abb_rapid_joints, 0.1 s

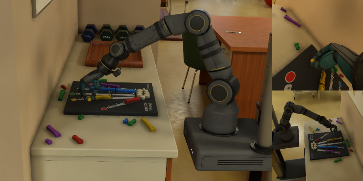R joints 30 19 16 103 25 22 -42, 558 -88 56, 6 1 -100, 99 9 6, 9, tips 13 27 104, 18 47 106, 3 49 105. Torso joints 512. Base. Camera 466 1422 658, -6 -93 -35, -100 5 4
MoveAbsJ [29.9,19.3,15.6,102.8,25.0,22.3,-42.0], vmax, fine, tool0;
g_MoveTo 8.5;
Set_thumb [12.9,26.7,104.3];
Set_index [18.1,46.6,105.6];
Set_middle [3.1,49.0,105.4];
Set_torso [511.6];
Set_base [0.0,0.0,0.0];

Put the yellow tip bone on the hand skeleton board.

MoveAbsJ [16.7,18.4,2.8,103.0,14.3,18.7,-19.8], vmax, fine, tool0;
g_MoveTo 0.0;
Set_thumb [13.8,36.7,100.9];
Set_index [16.9,39.6,103.5];
Set_middle [3.2,45.9,104.2];
Set_base [0.3,0.2,0.0];
